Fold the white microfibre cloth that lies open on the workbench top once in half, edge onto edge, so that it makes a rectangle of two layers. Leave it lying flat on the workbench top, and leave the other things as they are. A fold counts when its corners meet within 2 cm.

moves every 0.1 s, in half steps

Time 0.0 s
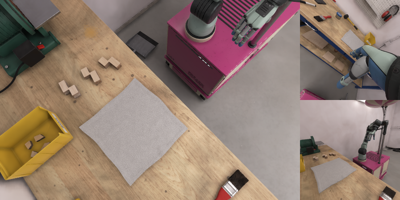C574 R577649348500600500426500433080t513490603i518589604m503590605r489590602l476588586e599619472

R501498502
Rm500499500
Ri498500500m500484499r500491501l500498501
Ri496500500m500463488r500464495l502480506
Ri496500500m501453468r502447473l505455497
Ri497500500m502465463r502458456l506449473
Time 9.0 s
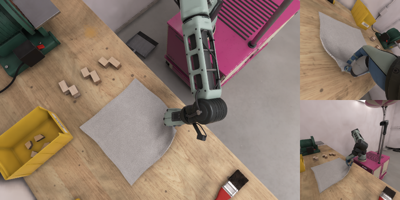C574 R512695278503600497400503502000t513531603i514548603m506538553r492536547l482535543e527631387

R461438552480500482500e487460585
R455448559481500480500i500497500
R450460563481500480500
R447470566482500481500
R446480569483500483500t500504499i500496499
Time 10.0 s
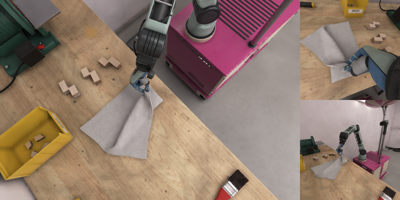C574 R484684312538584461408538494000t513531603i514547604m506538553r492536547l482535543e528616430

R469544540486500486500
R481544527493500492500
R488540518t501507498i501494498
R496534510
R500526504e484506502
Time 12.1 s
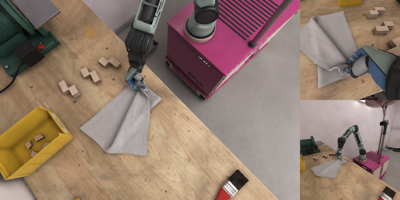C574 R479697319543579456410544491013t513522605i513558605m505536558r492533554l482533549e523617435

Rt500494500m500500502r500500503
Rt500498500m500500502l500500501
hold
Rm500500502
Rm500500502
R500490504
R496476512
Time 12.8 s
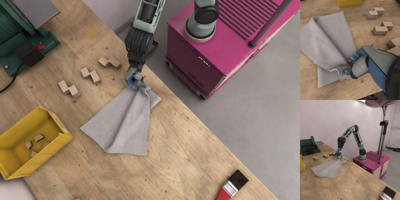C574 R478696319543579456410544491018t513518605i513561605m505536562r492534556l482533550e524617435

R496462512499496503500
R499454503498490505500
R501456491497478508500t500492500i500507500
R501464482497460514500
R505470474495450519500i500506500e449518514
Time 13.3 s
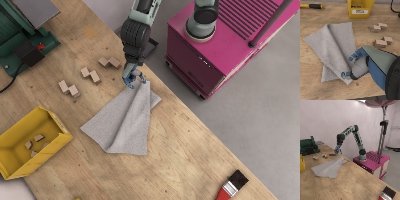C574 R478686318545582464412535469027t513512605i513567605m505536562r492534556l482533550e523617438

R507472469493448520500e441524513
R509474462493446520500e432530503
R510476455494446522500e428536492
R510480449494444522500e426540482
R512482444494444522500e425546470
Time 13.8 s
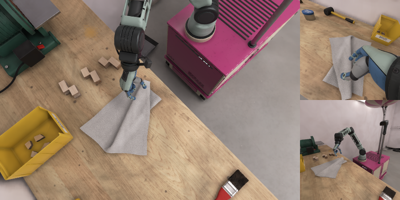C574 R479680306541589482434515426029t513510605i513569605m505536562r492534556l482533550e505626438

R512486439496446521500
R513490436495446519500
R514494432493446520500
R512496428494446522500
R512498428494446522500
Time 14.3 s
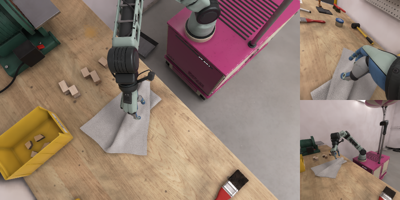C574 R482678288527596495479501402029t513510605i513569605m505536562r492534556l482533550e487641422

R511504426493446520500e457572414
R510508427493446520500e465574408
R506512429494446522500e481570404
R505512431494446522500
R503514438495448519500
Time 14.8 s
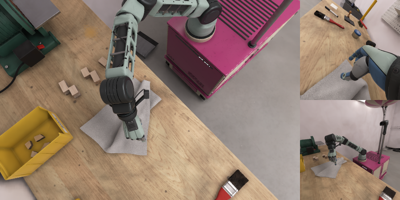C574 R482682269509600499530496405029t513510605i513569605m505536562r492534556l482533550e480660396

R501514448495454519500
R498516458494458517500
R497514467495462515500
R496512474496468512500
R496510478497474510500
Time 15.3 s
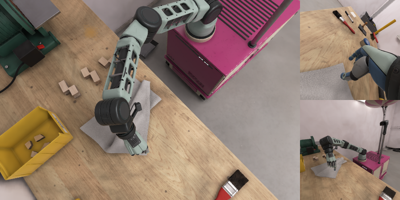C574 R480687258496600495562498422029t513510605i513569605m505536562r492534556l482533550e485671377

R491510482499484507500
R493508488500492504500
hold
R500498500
hold
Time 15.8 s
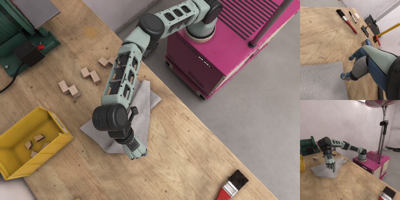C574 R479689256494600494567500425029t513510605i513569605m505536562r492534556l482533550e488674371

hold
R503508501
R503526501
R503540501
R501544502
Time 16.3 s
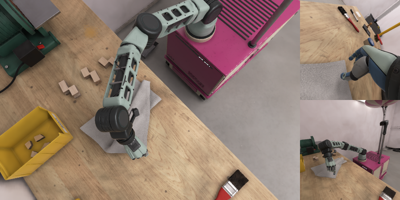C574 R479695256494600494566500425029t513510605i513569605m505536562r492534556l482533550e486676373

R501544502
R503536501
R503524501
R503516501500498500500
R501510502
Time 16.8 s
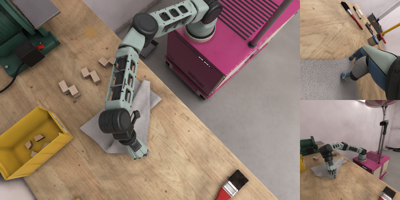C574 R479703256494600494567500426029t513510605i512569605m505536562r492534556l482533550e482678375

R501510502
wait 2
R501506502
R501504502
R499504503t501502500i501498500
R497504503t501507500i501493500m500500499r500500499l500500499
R496502506t501510499i501490499m500500497r500500497l500500498
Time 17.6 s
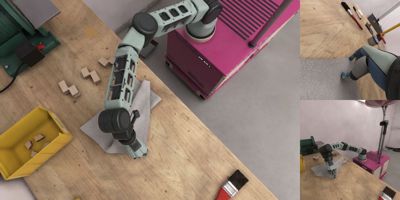C574 R479703256494600494567500426026t513513605i513567605m505536562r492534555l482533549e482678376

R495502509i501490499l501500498
R497502508t501509499i501491499m500500497r500500497l501500498
R496502506t501508499i501493500m500500497l501500498
R496500506i500494499r500500498l500500498
R496500506t500506499i500495499m500500497r500500498l500500498
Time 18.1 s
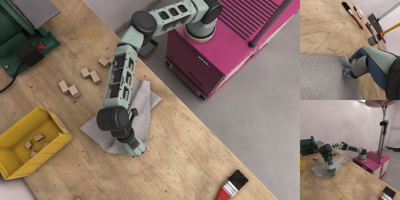C574 R477703258494600494567500426009t513524603i513555604m505536557r492533551l483533546e480678377

R497502508t500505499i500495499r500500498l500500498
R497500508m500500498r500500498
R496500506t500503500i500497500m500501498r500501498l500501499
R496500506t500502500i500497500l500501499
R498502505t500502500m500501499
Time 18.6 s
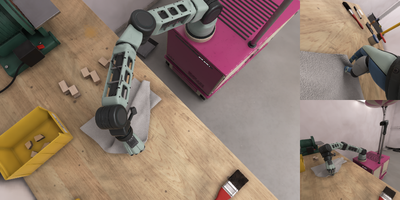C574 R476703259494600494567500426001t513530602i513551603m505537553r492534548l482533544e479678379

Rt500502500i500497500m500501499r499501499l500501499
hold
Rt501502500i501496500
Rt501503500r500501499l500501499
Ri501496499
R501502502t500504499i500496499
Ri500495499r500501500
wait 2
R499482503t501505499
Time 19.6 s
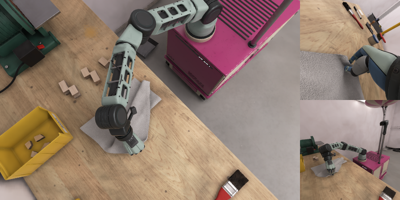C574 R476703259494600494567500426000t513531603i514548604m505538552r492536547l482535542e479678379

R495464504500502500500
R488448509496506495500
R478442515492510490500i501495498
R464438523487516484500
R453440527484520481500
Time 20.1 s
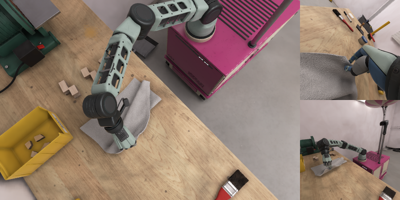C574 R469688263502599487559488420000t513532603i514548604m505538552r492536547l482535542e479674383

R439446531484520481500t501505499
R434456533484520481500e465512546
R425470534483520479500
R422482531483520479500i501494498
R421496529484520481500
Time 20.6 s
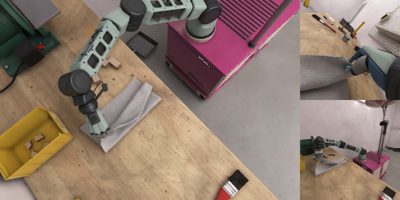C574 R450680271517594470538466414000t513533603i514548604m505538552r492536547l482535542e469677396

R421508528484520481500
R423520524484520481500
R433530520484518481500
R448536514485516484500
R461540511488514487500
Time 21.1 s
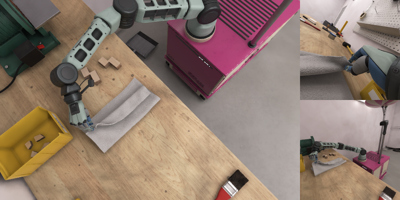C574 R431687276526585453516449416000t512533603i514548604m505538552r492536547l482535542e460687407

R474542506
R483540505e487536505
R492532501500500500500
R496526501
R503512501
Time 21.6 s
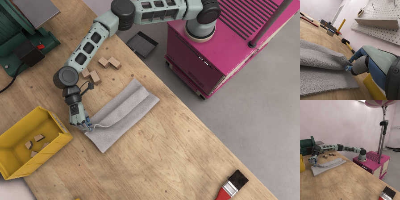C574 R427697277526583452513447416000t512533603i514548604m505538552r492536547l482535542e456695410

hold
hold
R500498500
hold
Rt501500499i500498499m500500502r500500501l500500501
Rt500491501i499506501m500499505r500499502l501499503
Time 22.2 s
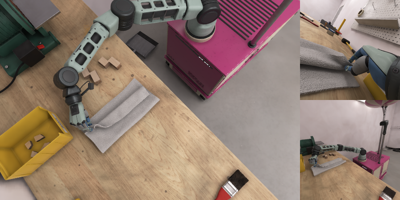C574 R427697277526584452513447416000t512532603i514549604m505538554r492536548l482535543e456695410

Rt500486501i498512501m500498507r500498507l501498506
Rt500487501i499512501m500499507l500499504
Ri499507500
Ri500502500r500499502l500500501
Rm500500502r500500501l500500501
Rm500500501r500500501l500500501
Rr500500501l500500501
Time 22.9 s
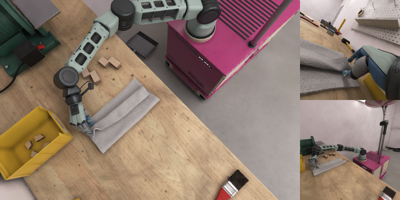C574 R427697277526584452513447416018t512518604i513561605m505536562r492534555l482534549e456695410

R503494501
R499482507l501499501
R496468510500502500500
R499470509503510503500
R507478506509518505500
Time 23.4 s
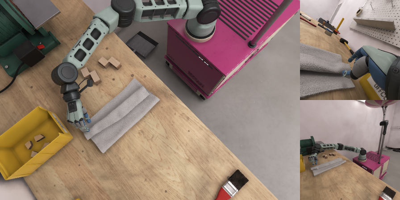C574 R426692279523585452509449414018t512518604i513561605m505536562r492534556l482533550e457691412

R512480504514526507500
R518478501514530509500
R525478503514532509500
R529482503514532509500
R536484505515534511500
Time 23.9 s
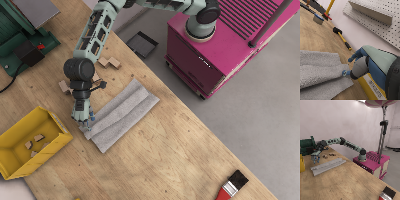C574 R432688279503592461487462409018t512518604i513561605m505536562r492534556l482533550e466668418

R541486505515534511500
R545488506516532509500
R549492504516534509500
R552496505515534511500e613408465
R554498506515534511500
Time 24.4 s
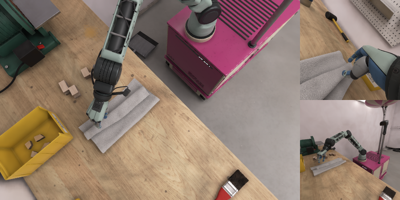C574 R443687280487596475464472411018t512518604i513561605m505536562r492534556l482533550e493638414

R553504509516534509500
R554508506516534509500
R550514506514532509500
R543518504514530509500t500504500i500496500
R536520503512526508500i500495500
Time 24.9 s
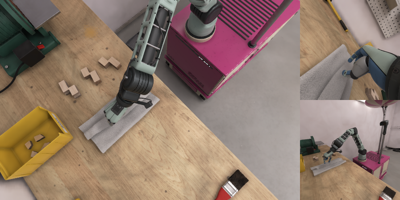C574 R456691282474597495440480422017t512518604i513560605m505536562r492534556l482533550e518627402

R529522501511522506500t500504500
R520522503509520507500i500497499
R516524502507516506500t501507499i501492498m500500498r500500498l500500499
R512524502505508502500t500501500i500498500m500501500r499500500l500500501
R506524504t500504499i500496499m500500499r500500499l500500499
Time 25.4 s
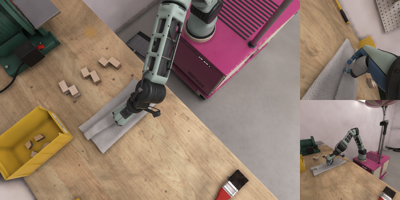C574 R461699283470595507429483431007t513525604i513552605m505537561r491534555l482533550e524628396

R494516511t499498501i499504501m500500501r500500501l500500501
R482504520t500498501
R473496530
R469496536t500499500
R466496539
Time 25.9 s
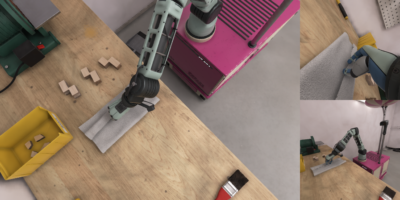C574 R455700290470595507429483431010t513523605i513555605m505537562r492534556l482533550e523627399

R464496540
R464494540e489494526
R466494539e487494527
R466492539
R465492538
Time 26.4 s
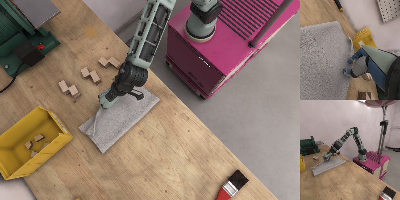C574 R446699299470595507429483431010t513523605i513555605m505537562r492534556l482533550e521625406

R465492538
R469490536t500496500i500504500
R477474535497500499500t500488500i500513500
R489454532496500495500t500481500i500519500
R501436536493498492500
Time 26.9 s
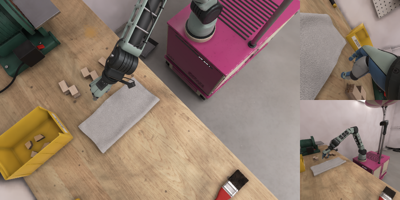C574 R438692310472596505429483431032t512509605i512571606m505537562r492534556l482533550e521622413

R513426542490498491500
R526422550489498489500
R537422554489496489500i500501500
R544426556489496489500
R548436554490498491500
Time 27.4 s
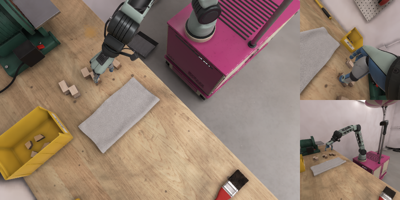C574 R447672324481598494430482431040t513503604i512575605m505537562r492534556l482533550e533615428

R546446550493498492500
R547456548495498493500
R543464543495500493500
R536472535496500495500
R529478529497498497500
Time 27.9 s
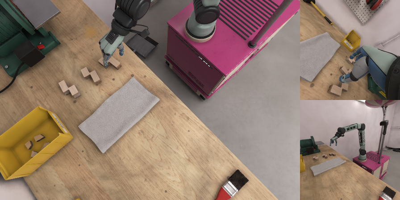C574 R458662335486598489429482431040t513503605i512575605m505537562r492534556l482533550e551611436

R525484525497498497500
R515490516
hold
hold
hold
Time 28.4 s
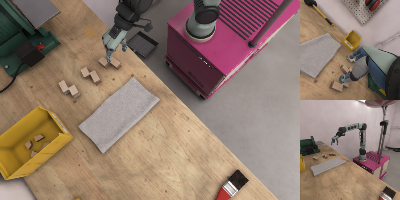C574 R460661337487598488430482431040t513503605i512575605m505537562r492534556l482533550e557610436

hold
hold
hold
hold
hold
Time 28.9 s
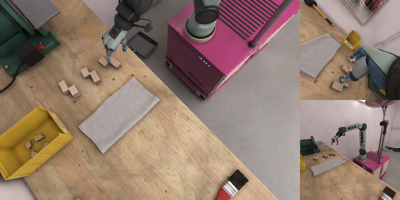C574 R460661337487598488430482431040t513503605i512575605m505537562r492534556l482533550e557610436

done
